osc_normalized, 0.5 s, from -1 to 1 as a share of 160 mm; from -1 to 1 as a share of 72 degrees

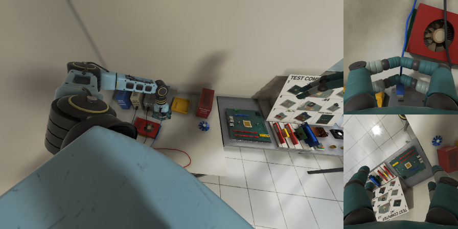R 554 -173 426, 0 0 -100, 0 100 0, 112, tips 19 -66 131, 19 66 131, -19 66 131, -19 -66 131. L 342 324 52, -22 -16 -96, -58 81 0, 0, tips 19 5 107, 19 -5 108, -19 -7 108, -19 6 108. Base. Head 40 58. Camera 107 46 689, 40 34 -85, 64 -77 0

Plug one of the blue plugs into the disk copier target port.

[0.000, 0.000, 0.000, 0.000, 0.000, 0.000, -1.00, 0.000, 0.000, 0.000, 0.000, 0.000, 0.000, 0.000, 0.000, 0.000, 0.000, 0.000, 0.000, 0.022, 0.019, -0.023, 0.000, 0.000, 0.000, 1.00, 0.000, 0.000, 0.000, 0.000, 0.000, 0.000, 0.000, 0.000, 0.000, 0.000, 0.000, 0.000, 0.000, 0.000, 0.000, 0.000, 0.000]
